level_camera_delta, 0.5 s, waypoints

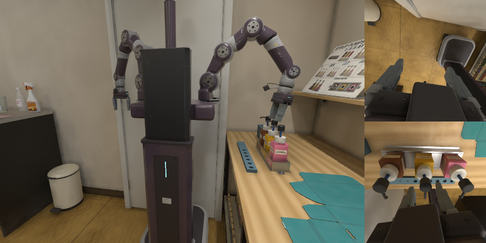R 464 179 824, -22 98 0, 2 0 -100, 46. L -438 185 1213, 0 100 0, 98 0 -19, 94. Base. Camera 394, 0 23 97, 100 1 0

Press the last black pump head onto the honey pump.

R502484500500500500500 L499499500500500500500 B500500500
